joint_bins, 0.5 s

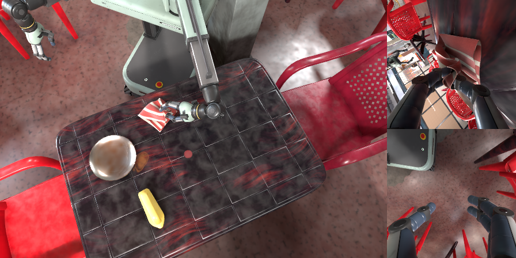R joints 13 103 58 0 -103 -24, 506 -270 850, 0 1 -100, 98 20 0, 60, tips 0 -39 146, 12 38 147, -12 38 147. L joints 37 80 166 56 -107 -145, 554 304 772, 17 -86 -47, 46 49 -74, 1, tips 0 3 146, 12 -9 149, -12 -20 146. Torso joints 478. Camera 939 591 1860, -31 -13 -94, -38 92 0

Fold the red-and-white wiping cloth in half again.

128 128 128 128 128 128 123 128 128 128 128 128 128 128 128 128 128 128 128 128 128 128 45 128 147 130 128 112 129 128 128 128 128
